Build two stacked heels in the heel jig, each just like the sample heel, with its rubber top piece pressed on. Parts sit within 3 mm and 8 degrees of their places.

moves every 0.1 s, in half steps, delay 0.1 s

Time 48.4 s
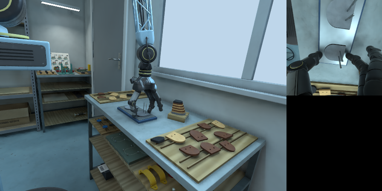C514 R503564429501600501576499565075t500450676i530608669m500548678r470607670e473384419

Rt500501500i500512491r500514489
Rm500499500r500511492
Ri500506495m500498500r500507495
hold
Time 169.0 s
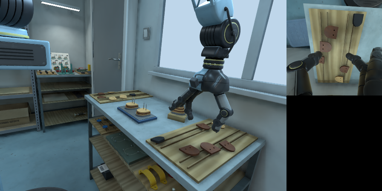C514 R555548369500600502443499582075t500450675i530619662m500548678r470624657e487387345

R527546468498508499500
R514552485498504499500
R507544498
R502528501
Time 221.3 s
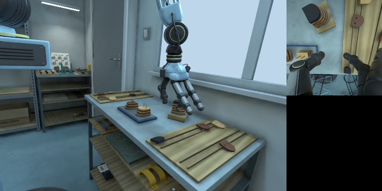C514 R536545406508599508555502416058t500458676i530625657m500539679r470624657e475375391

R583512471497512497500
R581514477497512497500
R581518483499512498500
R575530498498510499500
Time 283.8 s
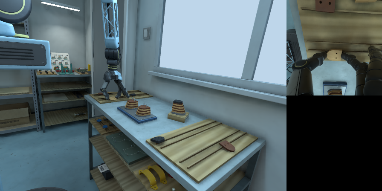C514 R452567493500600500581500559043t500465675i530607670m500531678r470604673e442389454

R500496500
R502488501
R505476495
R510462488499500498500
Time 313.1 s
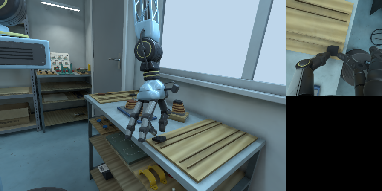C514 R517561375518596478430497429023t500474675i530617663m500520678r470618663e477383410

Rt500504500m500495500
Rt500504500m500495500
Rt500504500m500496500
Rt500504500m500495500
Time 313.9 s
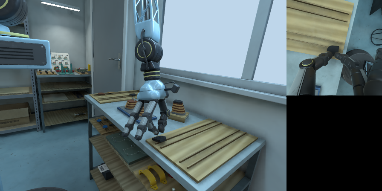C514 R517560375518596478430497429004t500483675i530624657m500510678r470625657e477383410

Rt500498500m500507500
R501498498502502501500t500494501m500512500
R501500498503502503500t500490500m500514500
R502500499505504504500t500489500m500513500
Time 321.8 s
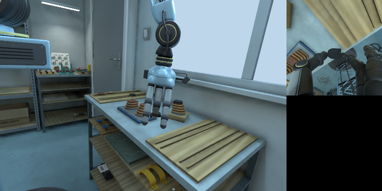C514 R514548388493600500492499400039t500467676i530597676m500529678r470595677e473373395

R496492524499464502500
R493492525499464504500
R494494528499464504500
R495494526499464504500
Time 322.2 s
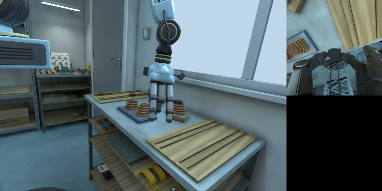C514 R513546393491600498520499402039t500467676i530597676m500529678r470595677e471372397

R496496524497464503500e495498511
R493496525497464503500e494498513
R491498525499464504500
R491498525499464504500
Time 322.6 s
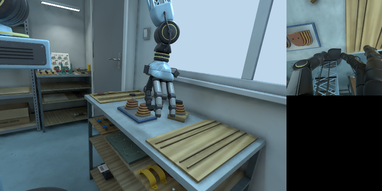C514 R512545398490599493546499411039t500467676i530597676m500529678r470595677e470372400

R494498523497464503500
R496496524497464503500
R496496524499464502500
R495496526499464502500
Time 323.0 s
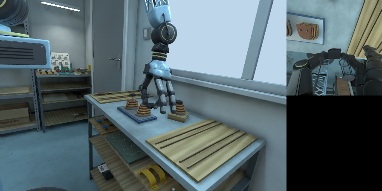C514 R510545403489599489569499428039t500467676i530597676m500529678r470595677e468372404

R495496526499464504500
R495496526497464503500
R494496523497464503500
R491496525499464504500
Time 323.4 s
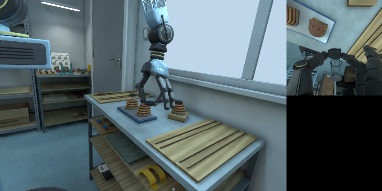C514 R509544409491598485586500450039t500467676i530597676m500529678r470595677e466372407

R493496525499464504500
R493498525498464501500
R493500527498464499500
R493500527496464499500
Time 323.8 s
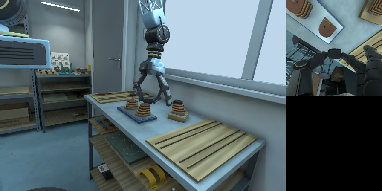C514 R508543414494598481597502476039t500467676i530597676m500529678r470595677e464371410

R495500526496464501500
R495502526496464501500
R495504526496464499500
R495502526496464499500
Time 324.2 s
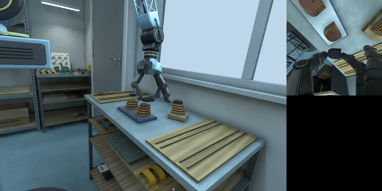C514 R506543420499597478600502503039t500467676i530597676m500529678r470595677e462372415

R495502526498464499500
R495502526498464499500e491500510
R495500526496464501500
R496500524496464501500
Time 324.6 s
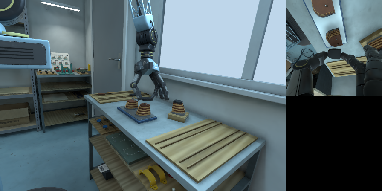C514 R506544426506597476595502531039t500467676i530597676m500529678r470595677e459372418

R494502523496466499500
R495512519498474499500
R498524514498482499500
R500526506
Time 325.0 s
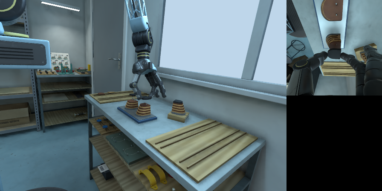C514 R504545431512596476585503553039t500467676i530597676m500529678r470595677e457373422

R499520504500496500500
R498510501
hold
R500500500
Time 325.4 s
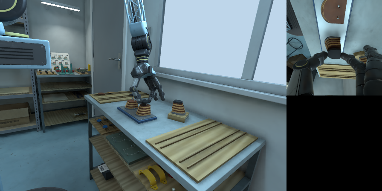C514 R504549432513596476582503557039t500467676i530597676m500529678r470595677e458376426

hold
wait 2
R501502498
R499504498
R499504498500502500500
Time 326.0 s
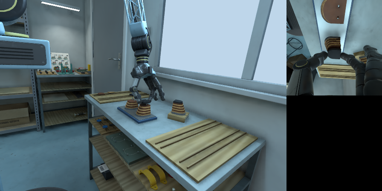C514 R505550432513596476582503557039t500467676i530597676m500529678r470595677e458376426

hold
hold
hold
R502502501
hold
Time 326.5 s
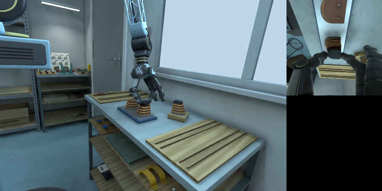C514 R504550431513596476583503556039t500467676i530597676m500529678r470595677e458376427

hold
hold
R501500498
R501502498
R500504500
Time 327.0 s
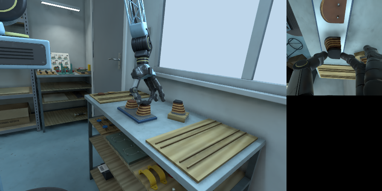C514 R505551431513596476583503556039t500467676i530597676m500529678r470595677e459377427

hold
R500502500
R501502498
R500504500
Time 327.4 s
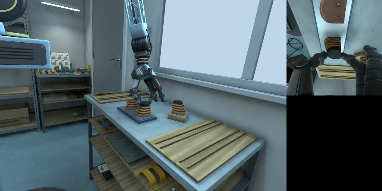C514 R505551431513596476583503556039t500467676i530597676m500529678r470595677e459377427

hold
R500502500
R500502500
R500504500
R500500500
hold
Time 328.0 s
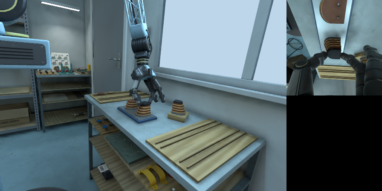C514 R505552431513596476583503556039t500467676i530597676m500529678r470595677e459378428

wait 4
Rt500512497i500500499m500484496r500502499
Rt500517495m500476492
Rt500518495i500499500m500475492r500501499
Rt500518494i500499501m500475491
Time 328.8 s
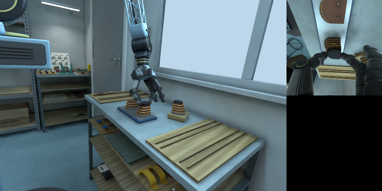C514 R505552431513596476583503556038t500468676i530597675m500528678r470596676e459377428

Ri500498501r500499500
Rm500475492
hold
R500504500
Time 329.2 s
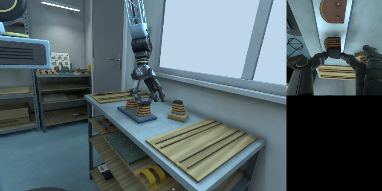C514 R505552431513596476582503556034t500470675i530595676m500527677r470595676e459377427

hold
R500506500
hold
R501506498
R501508498
R500508500
R500508500501500498500
hold
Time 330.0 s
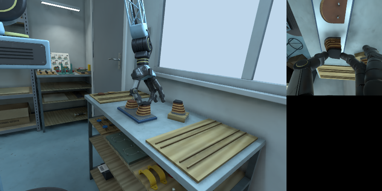C514 R505552431512596476582504556034t500470675i530595676m500528678r470595676e459378427

R500510500
hold
R500512500
hold
R500500500500500500500t500515496m500474490
hold
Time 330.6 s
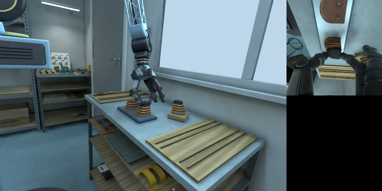C514 R505552431513596475582504557034t500470674i530595676m500528678r470595676e459378428

hold
R500504500
hold
hold
R500500500500500500500
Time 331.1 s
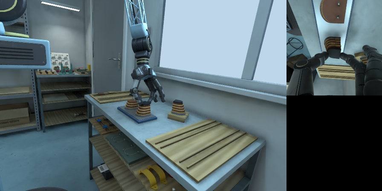C514 R505551431512596475582504557033t500471674i530595676m500527677r470595676e459377427

hold
hold
Rt500512497m500478492
hold
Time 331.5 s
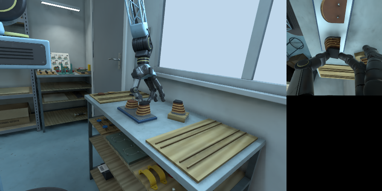C514 R505550431512596475582505557024t500475673i530595676m500522676r470595676e459377427

Rt500508498m500485495
R499506498503500497500t500501500m500496499
Rt500499500m500500499
Rt500498500m500500499
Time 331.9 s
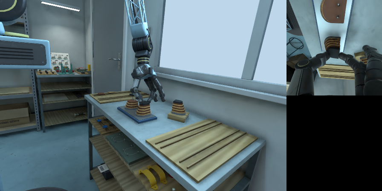C514 R505551431512596475582504557025t500476673i530595676m500524677r470595676e459377427

Rt500497500m500499499
Rt500496501
Rt500493501m500501499
Rt500487503i500512494m500506500r500512494
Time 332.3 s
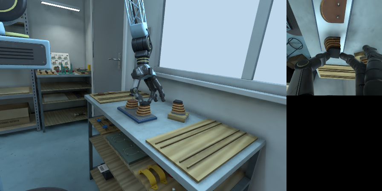C514 R505551431513596476582504557027t500476672i530595676m500527677r470595676e459377427

Rt500483504i500520489m500508501r500517491
Rt500482504i500520488m500507501r500521488
Ri500516489r500518488
Rt500499501i500512491m500501501r500513490
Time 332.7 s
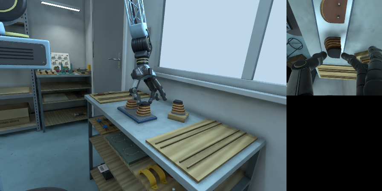C514 R505551431513596476582503557048t500462675i530612667m500533678r470611668e459377427

Rt500504500i500508493
Rr500503497
Ri500502498r500504496
Rt500502500
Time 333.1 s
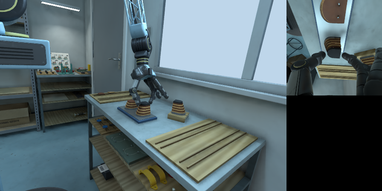C514 R505551431513596476582503557050t500461676i530623658m500535678r470621660e459377428

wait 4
R500502500
R500504500
R499506502
R499506502
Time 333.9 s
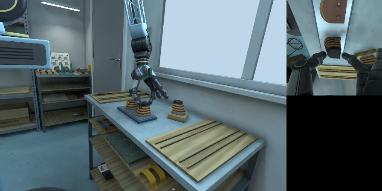C514 R505552431513596476582503557048t500463676i530624657m500535678r470621660e459377428

R498504501
hold
hold
Rt500501500m500499500r500504497
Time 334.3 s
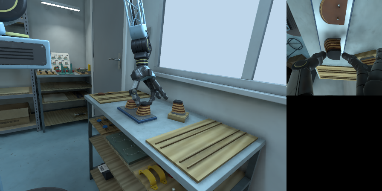C514 R504553432513596476582503557048t500463676i530624657m500535678r470621660e459378429

Rt500505500m500495500
Rm500494500
Rt500505500m500494500
Rt500499500m500498500
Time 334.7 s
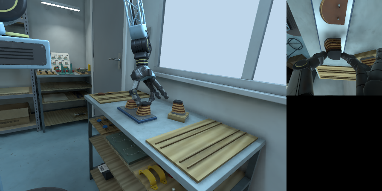C514 R504553431513596476582503557041t500466676i530624657m500530679r470624657e459378429

Rt500503499i500499501m500495498r500499501
Rt500506498i500493506m500490497r500494505
Rt500508498m500489497r500493506
Rt500508498i500492506r500492506
Ri500492506r500492506
R500500500i500492506r500492506
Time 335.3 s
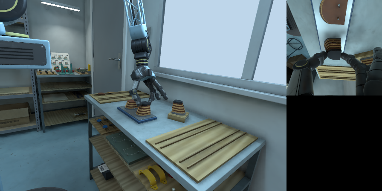C514 R504553431513596476582503557039t500467676i530618663m500529678r470618663e459378429

Ri500492505r500492505
Ri500492505r500492505
Ri500492505r500492505
Ri500492505r500492505
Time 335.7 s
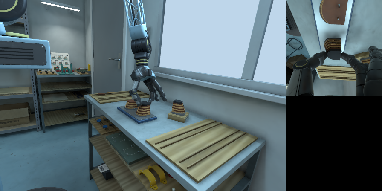C514 R504553432513596476582503557039t500467676i530608669m500529678r470608669e459378429

R500498500i500492505r500492505
R500496500
R498496499
hold
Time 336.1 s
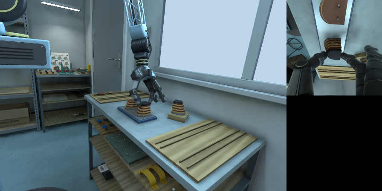C514 R504552432513596476582503557039t500467676i530599675m500529678r470599675e459378429

R500498500i500500499r500500499
hold
R500498500r500499500
Ri500497501r500497501
